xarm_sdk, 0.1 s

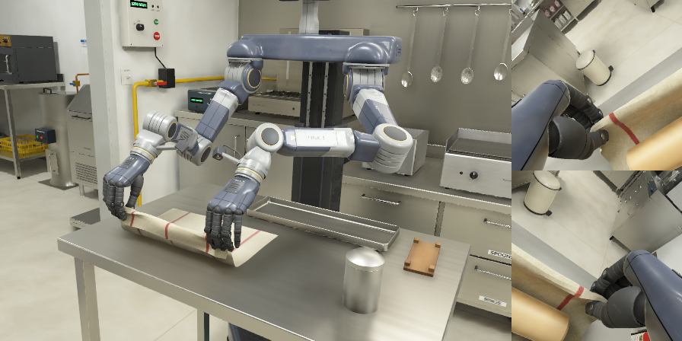R 678 -141 59, 13 0 -99, 99 0 13, 0, tips 15 42 125, 20 56 125, 3 51 126, -12 48 122, -27 50 109. L 672 135 61, 13 0 -99, -99 0 -13, 0, tips 17 -43 124, 22 -57 124, 5 -50 125, -12 -50 122, -28 -52 109. Base. Camera 1314 612 448, -82 -51 -28, -53 85 3
right.set_servo_cartesian([677.7, -141.1, 59.4, 172.4, 0.2, 90.2])
right.set_gripper_position(0)
right.move_thumb(14.8, 42.2, 124.8)
right.move_index(20.3, 55.6, 124.8)
right.move_middle(3.4, 51.0, 125.6)
right.move_ring(-12.3, 48.4, 121.5)
right.move_little(-27.3, 50.2, 108.8)
left.set_servo_cartesian([671.8, 135.3, 60.6, -172.4, 0.1, -89.9])
left.set_gripper_position(0)
left.move_thumb(17.0, -43.5, 123.8)
left.move_index(21.9, -57.0, 124.4)
left.move_middle(4.8, -50.4, 124.9)
left.move_ring(-12.3, -49.7, 121.7)
left.move_little(-28.1, -51.8, 109.1)
base.move(0.0, 0.0, 0.0)

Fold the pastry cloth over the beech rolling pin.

right.set_servo_cartesian([666.6, -140.7, 63.0, 171.5, 0.0, 90.2])
right.move_thumb(18.1, 72.2, 110.3)
right.move_index(20.0, 42.8, 119.6)
right.move_middle(4.7, 42.5, 121.4)
right.move_ring(-12.3, 48.1, 121.5)
right.move_little(-27.3, 51.0, 108.9)
left.set_servo_cartesian([659.7, 135.2, 63.3, -171.4, -0.1, -89.8])
left.move_thumb(18.0, -69.0, 110.9)
left.move_index(20.5, -45.1, 119.6)
left.move_middle(5.0, -43.2, 121.1)
left.move_ring(-12.3, -50.0, 121.7)
left.move_little(-28.0, -51.9, 109.1)
base.move(-0.2, 0.0, 0.0)
